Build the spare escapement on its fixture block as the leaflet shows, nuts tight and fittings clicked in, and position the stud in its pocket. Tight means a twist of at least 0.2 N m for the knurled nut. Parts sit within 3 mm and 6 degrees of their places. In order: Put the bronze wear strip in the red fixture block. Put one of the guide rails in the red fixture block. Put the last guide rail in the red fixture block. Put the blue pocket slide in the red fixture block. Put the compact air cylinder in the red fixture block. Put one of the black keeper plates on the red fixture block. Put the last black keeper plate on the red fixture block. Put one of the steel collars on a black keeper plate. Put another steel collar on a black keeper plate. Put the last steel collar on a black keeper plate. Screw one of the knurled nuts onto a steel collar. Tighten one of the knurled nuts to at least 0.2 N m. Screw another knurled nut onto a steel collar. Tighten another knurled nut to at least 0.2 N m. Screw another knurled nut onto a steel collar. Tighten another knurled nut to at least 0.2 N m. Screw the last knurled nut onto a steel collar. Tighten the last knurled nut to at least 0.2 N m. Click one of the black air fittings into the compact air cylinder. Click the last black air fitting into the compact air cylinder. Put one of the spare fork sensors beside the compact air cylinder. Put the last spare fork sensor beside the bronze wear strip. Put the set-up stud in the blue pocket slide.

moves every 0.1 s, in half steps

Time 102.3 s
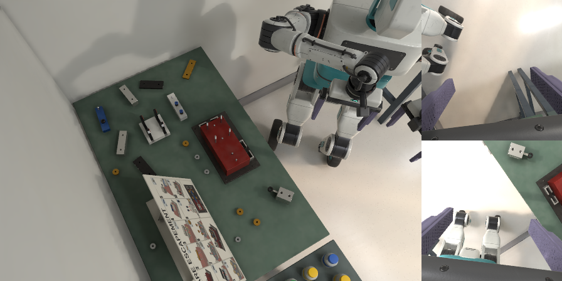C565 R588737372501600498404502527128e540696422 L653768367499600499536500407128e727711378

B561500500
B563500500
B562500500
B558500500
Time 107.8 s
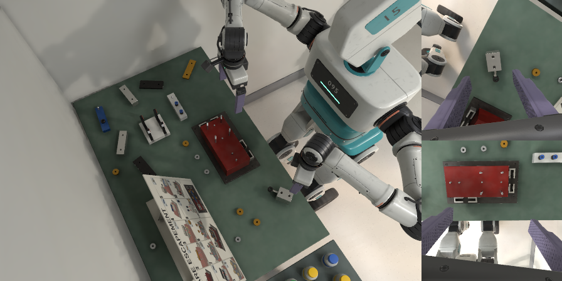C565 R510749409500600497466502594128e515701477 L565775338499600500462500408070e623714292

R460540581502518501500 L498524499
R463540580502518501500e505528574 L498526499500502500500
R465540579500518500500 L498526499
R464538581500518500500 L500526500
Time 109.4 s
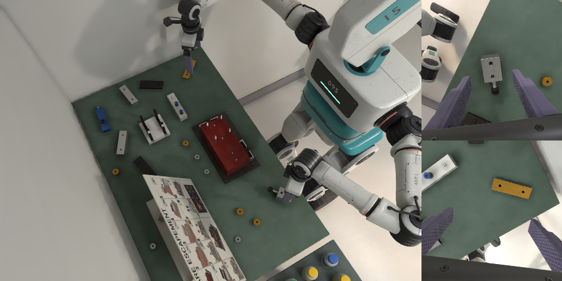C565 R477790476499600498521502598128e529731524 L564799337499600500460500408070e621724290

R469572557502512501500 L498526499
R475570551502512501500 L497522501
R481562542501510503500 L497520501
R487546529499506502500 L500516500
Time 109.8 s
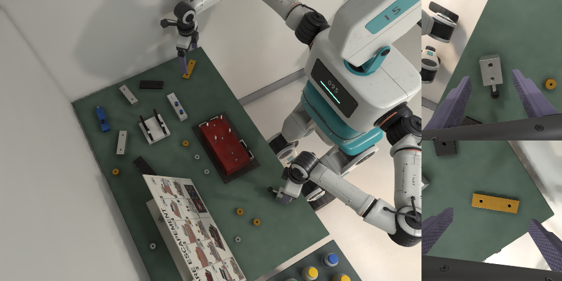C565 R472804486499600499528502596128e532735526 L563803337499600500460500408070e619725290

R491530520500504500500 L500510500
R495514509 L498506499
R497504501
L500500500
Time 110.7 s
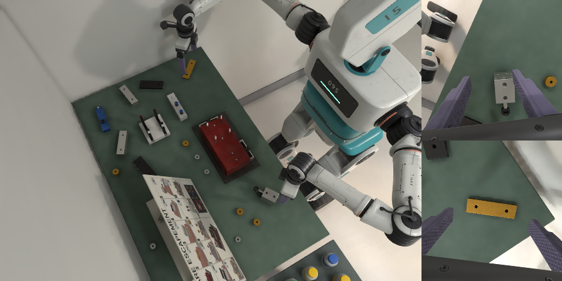C565 R471809488499600499529502596128e532735527 L561804337499600500458500409070e618726291

R498522499 L470502500500506500500
R500522500 L466504500500506500500
R500522500499500502500 L466506500499506502500
R499522502 L470512500499506502500
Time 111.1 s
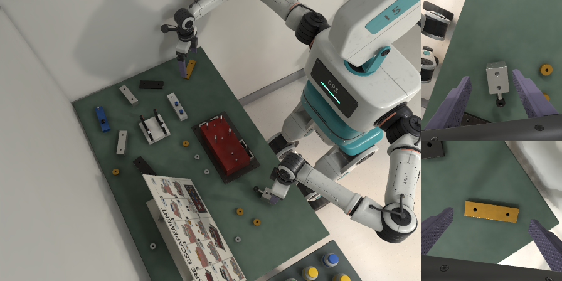C565 R471814488498600499529502596128e532736526 L553806337499600500454500411070e612727293

R498522499 L475518499
R499522497 L482526498500502500500
R501522498 L488532498500502500500
R500520500 L494534500
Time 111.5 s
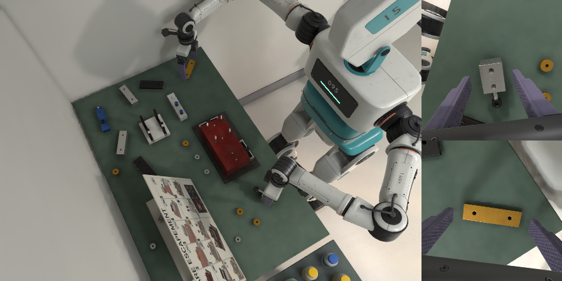C565 R471819487498600499529502596128e531737526 L550812337499600500452500412070e608730294

R499520502 L496534501
R500520500 L498532499
R500518500 L498528499
R500514500 L498520499
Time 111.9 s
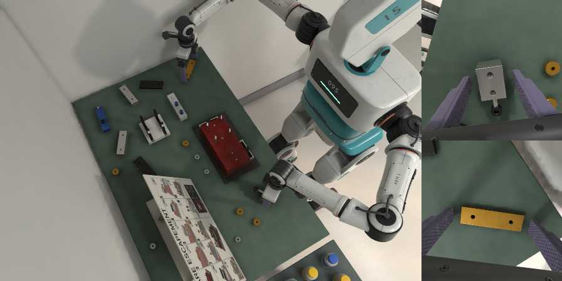C565 R470823488498600499530502596128e530737525 L549818337499600500452500412070e607733295

R500510500 L500512500
hold
L499502502
hold
L500500500
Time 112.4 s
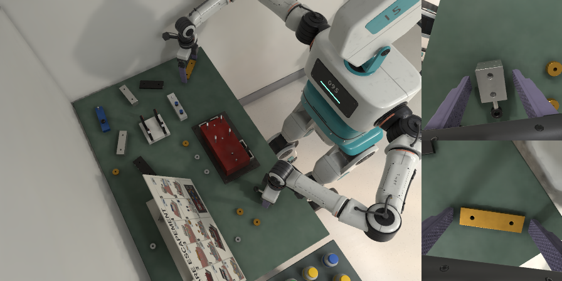C565 R470824488498600499529502596128e530737525 L549820337499600500452500412070e607734295

R500500500500502500460 L500500500500500500460
R497502501500502500460 L500500500500502500460e500492500
R497502501500500500460 L500500500500500500460
hold
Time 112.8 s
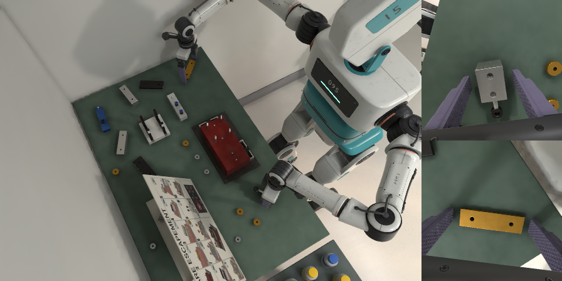C565 R470824488498600499530502595128e530737525 L549820337499600500452500412062e607733295

L501500498500500500460
R500500500500500500460 L500500500500500500460
R500500500500500500490 L500500500
R500500500500500500490
R500500500500500500490
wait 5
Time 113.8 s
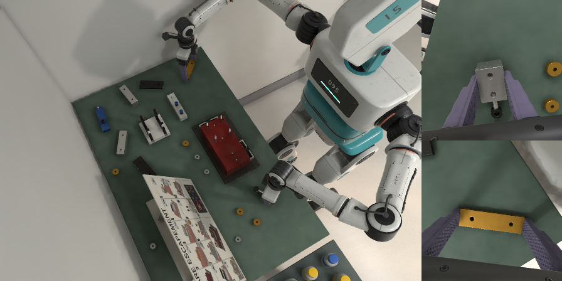C565 R470824488498600499530502595104e530737525 L549820337499600500452500412040e607733295

R501482498 L500492500
R501462496500496500500 L500482500500502500500
R502442494500494500500 L500472500
R502428494500494500500 L501468498
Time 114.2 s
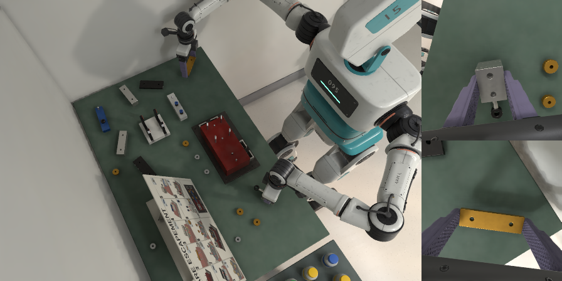C565 R470815487498600499527502596104e531736526 L549816337499600500451500413040e607732295

R504424489500492500500 L500464500500502500500
R506428483501488498500 L500462500
R511438470501486498500 L502464501500502500500
R515448452500482500500 L504466499500502500500
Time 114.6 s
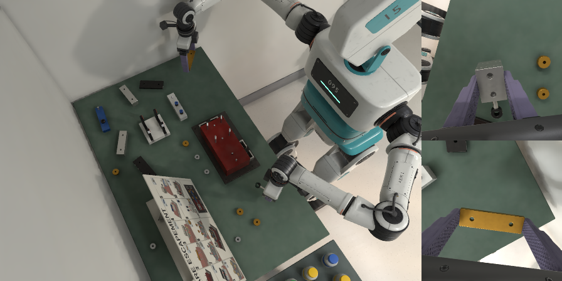C565 R472800482499600499518502598104e531734526 L549808337499600500450500413040e608728294

R518460438500480500500 L504466499500504500500
R519472430500478500500e480480478 L509466499500504500500
R519482430500476500500 L511466498500506500500
R517482430498476499500 L515470499500508500500
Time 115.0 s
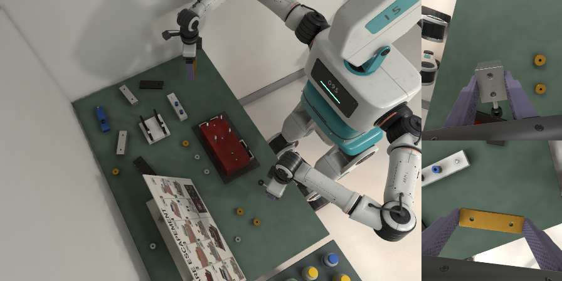C565 R476794467499600499500501600104e526731521 L551800337499600500447500415040e611725294

R519484430498478499500 L520474499500508500500
R518484432500478500500 L524478498500508500500
R518484432500476500500 L530482500500510500500
R519484430498476499500e476480461 L530484500500512500500
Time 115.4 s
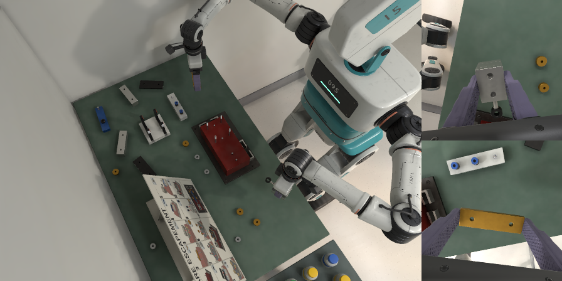C565 R480791452499600498482501598104e521728514 L557796336498600500441499420040e616724292

R521484431498478499500 L530486500500512500500e525490494
R520482433500478500500 L532488499501510498500
R519484430500478500500 L532488499501510498500
R519486428498478499500 L532490499500512500500
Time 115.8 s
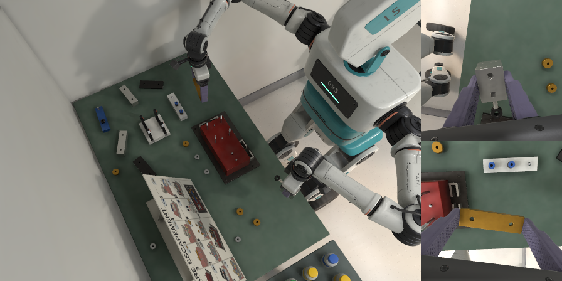C565 R484788437500600498466502594104e515724504 L564794336499600501434500425040e621722291

R521490429498480499500e480482450 L532490499500512500500
R523492430500484500500 L532488499500512500500
R527492431500488500500 L532488499500512500500
R530496434500490500500 L532490499501512498500
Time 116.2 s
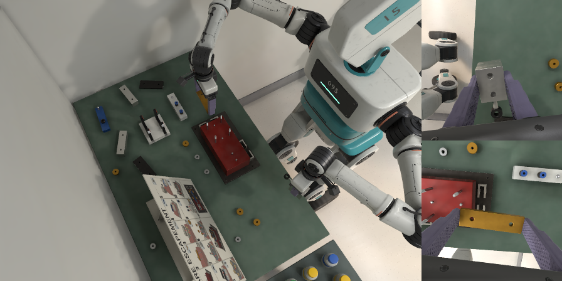C565 R489786422500600499455501589104e511721492 L571791336498600501427499432040e628722289

R532498435497494501500 L532490501501512498500
R535500434497496501500e490488450 L532488501500512500500
R536504434500496500500 L532488499500512500500
R536508436500496500500 L532490499500510500500
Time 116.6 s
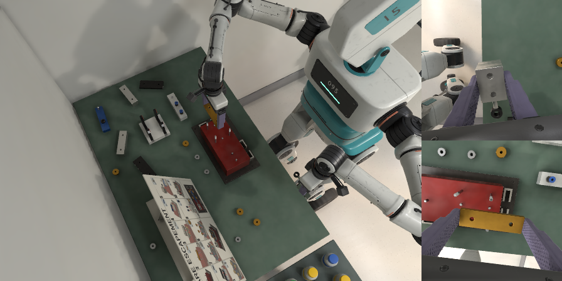C565 R497787407500600498452501588104e509719480 L578789335498600501421499439040e634723288

R528520451 L530492500500510500500
R520530467498498499500 L525492501500508500500
R512532483 L519494500501506498500
R504526495 L513494500501504498500
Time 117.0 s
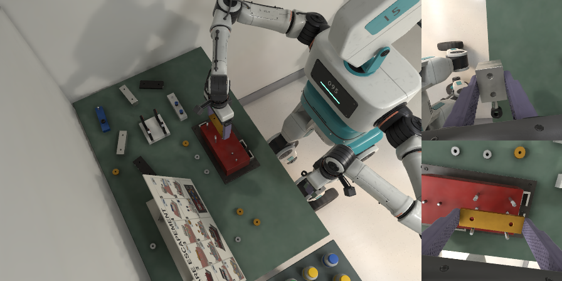C565 R501793401500600498451502587104e507721473 L583788335499600501418500443040e639723287

R500514500 L508496501
hold
R499498502
hold
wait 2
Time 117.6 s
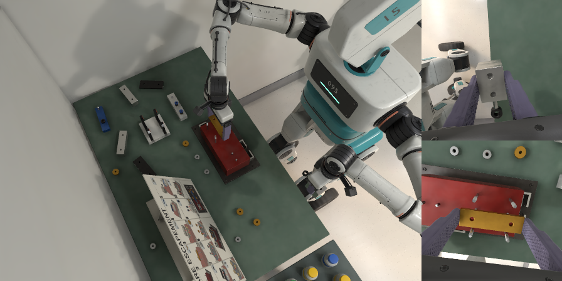C565 R501795401500600498451502587104e507722474 L584788335499600501418500443040e640723287

R502512501e499498497
R502524501
R500530500
R500530500
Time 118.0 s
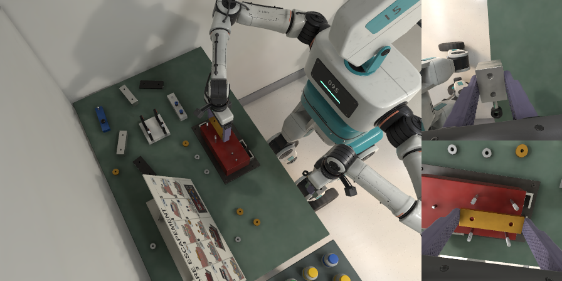C565 R501799401500600498451502587104e506723473 L584788335499600501417500443040e640723287

R501530498502500501500
R500526500
R500514500
hold
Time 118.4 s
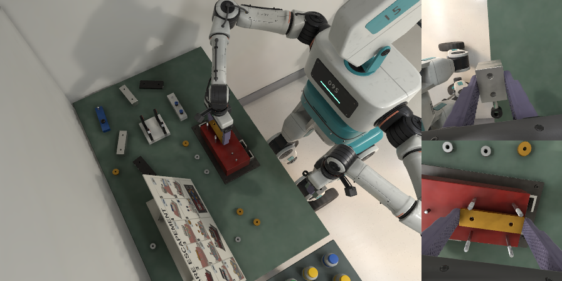C565 R501805401500600499451501587104e506725472 L584788335499600501417500443040e640723287

R500498500
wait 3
R500500500
R499502502
R499504502500502500500
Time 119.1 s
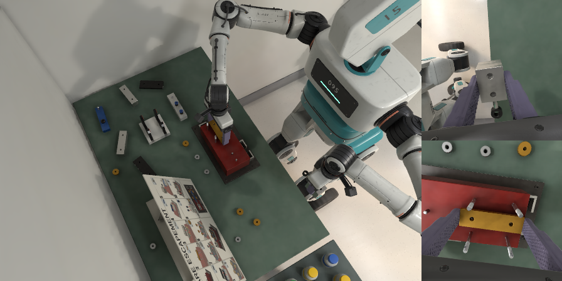C565 R501805401500600499451501587104e506726472 L584788335499600501418500443040e640723287

R502504501
R502502501
R500502500
R500504500
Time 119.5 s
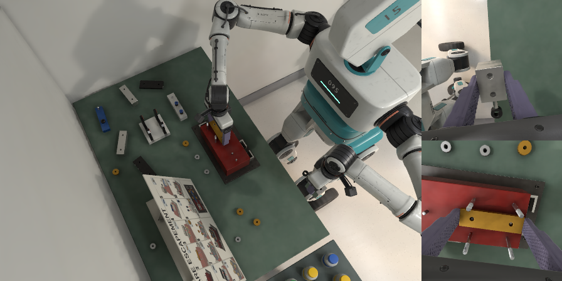C565 R501806401500600499452501587104e506726472 L584788335499600501418500443040e640723287

hold
hold
hold
R499502502500500500524
hold
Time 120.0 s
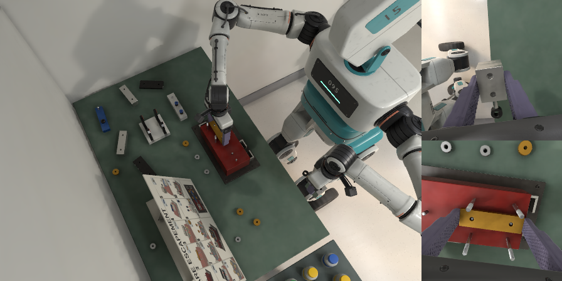C565 R501807401500600498452502587104e506726473 L584788335499600501418500443040e640723287

hold
hold
hold
hold
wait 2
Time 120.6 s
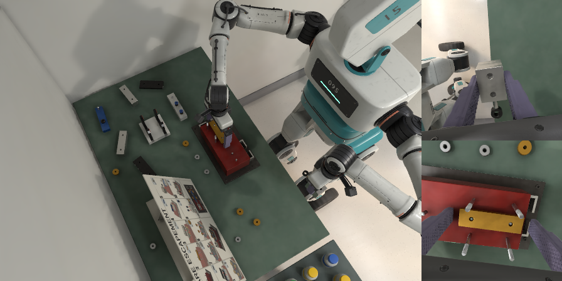C565 R501807401500600498452501587128e506726473 L584788335499600501418500443040e640723287

R502480501
R502456501
R500436500e507468505
R499426504500498500500
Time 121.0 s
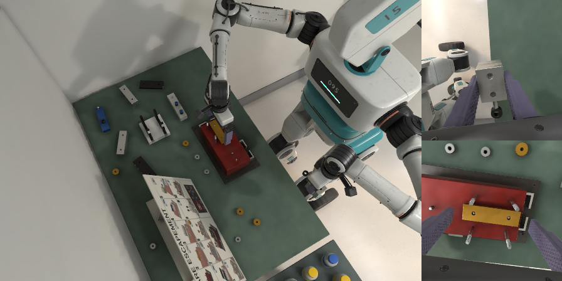C565 R501798401500600498452502587128e507722473 L584788335499600501418500443040e640723287

R491424514
R480432525
R465458543500498500500
R454484556500496500500e507498545
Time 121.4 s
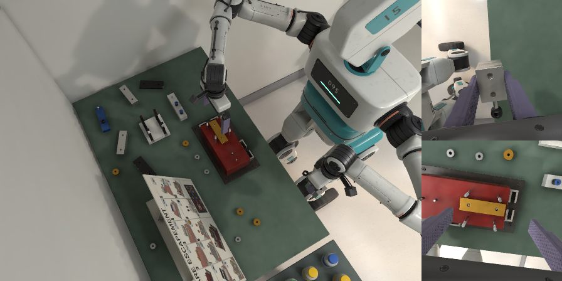C565 R497784407499600498450502587128e508718479 L584788335499600501417500443040e640723287

R448500562501494498500
R445506563
R445508563502496501500
R446508561
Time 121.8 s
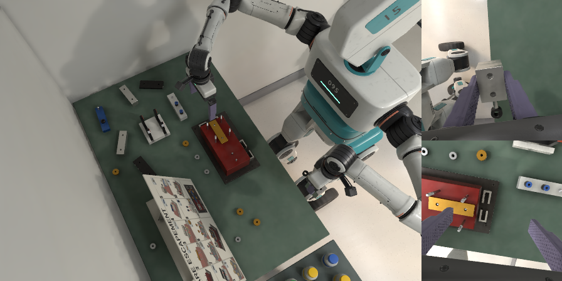C565 R485785421501600498447502585128e510720489 L584788335499600501418500443040e640723287

R449506560500496500500
R449506560500496500500e511504529
R448508562501496503500
R448508562501496503500
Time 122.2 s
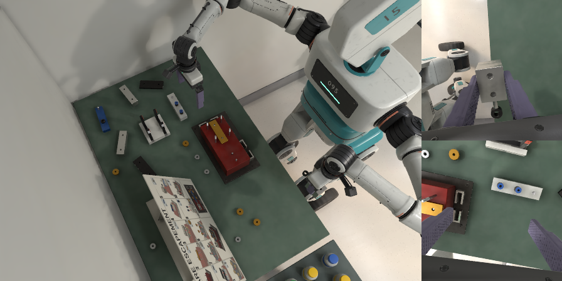C565 R473787434500600498444502583128e512722495 L584788335499600501418500443040e640723287

R448510562500496500500
R448510562500496500500
R447508564502496501500
R447508564502496501500
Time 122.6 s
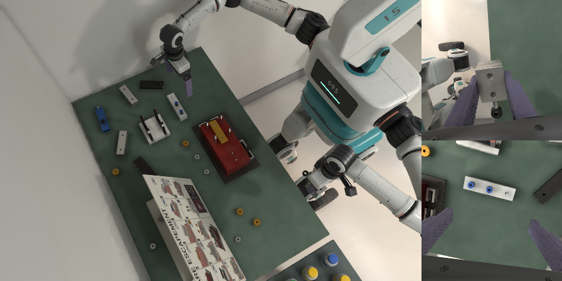C565 R461789448501600498441502581128e513725499 L584788335499600501418500443040e640723287

R445508563501496503500e501500504
R446508561499496502500
R452506557500496500500
R459508549
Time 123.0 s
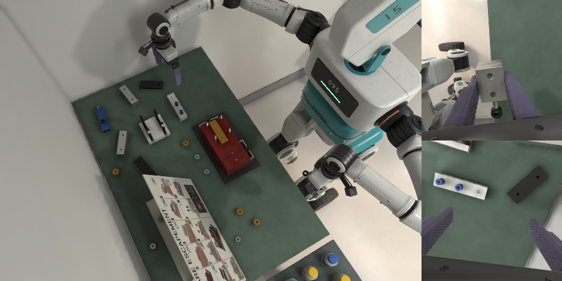C565 R450790462501600498439503579128e512726498 L584788335499600501417500443040e640723287

R468504535501498503500
R479502524
R487500512
hold
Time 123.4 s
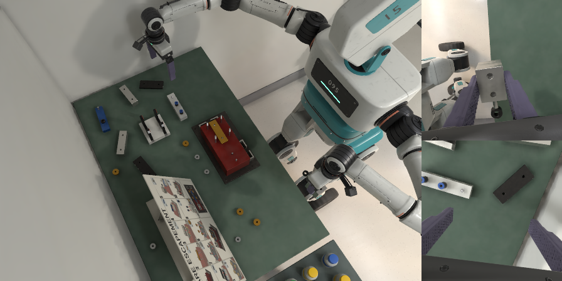C565 R444791468501600498438502578128e511727497 L584788335499600501418500443040e640723287

hold
hold
B501500500
B508500500
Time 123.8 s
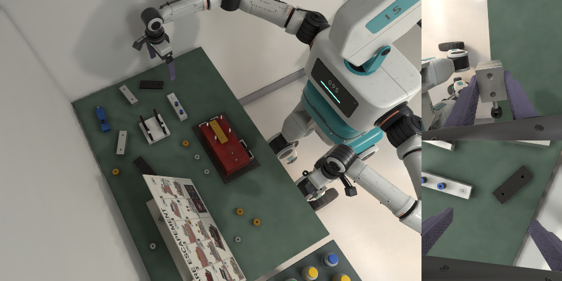C565 R444791468500600498438502579128e511727497 L584788335499600501418500443040e640723287

B522500500
L496500499500502500500 B537500500
B548500499
R498504499 B554500499
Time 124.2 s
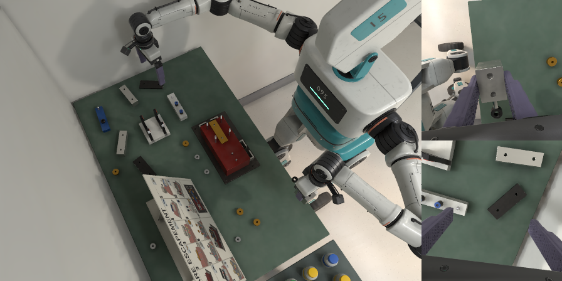C565 R432791461500600498438502579128e499727490 L571788328498600501417499444040e627723280

B555500499
B550500500
B541500500
B528500499
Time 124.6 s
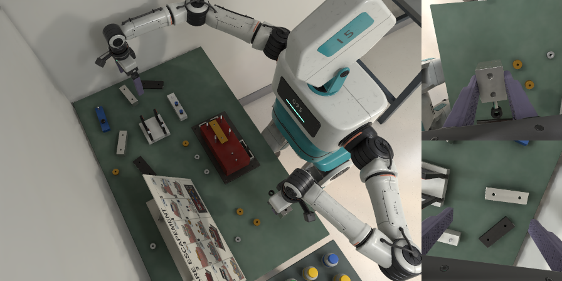C565 R412791450500600498438502579128e480727479 L551788317499600501417500444040e608723269

B512500499
hold
hold
hold
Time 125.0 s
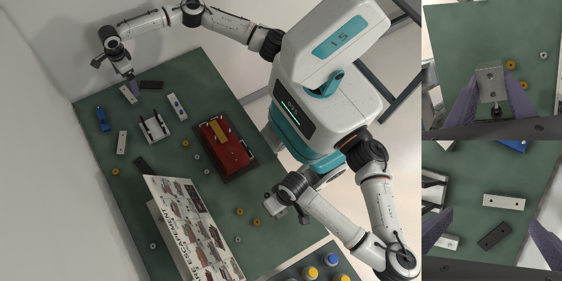C565 R410791449500600498438502579128e477727478 L549788316499600501417500445040e605723267

hold
hold
hold
R497510503
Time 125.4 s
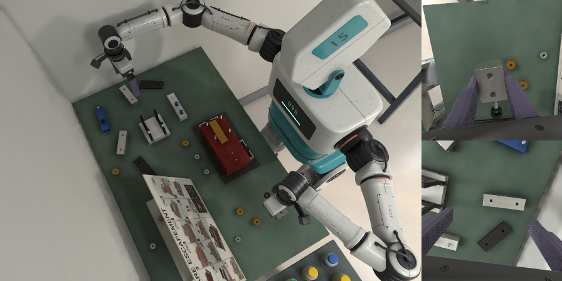C565 R410791449500600498438502579128e477727478 L549788316499600501417500445040e605723267

R494522506
R488532509
R486538510500498500500
R488540511
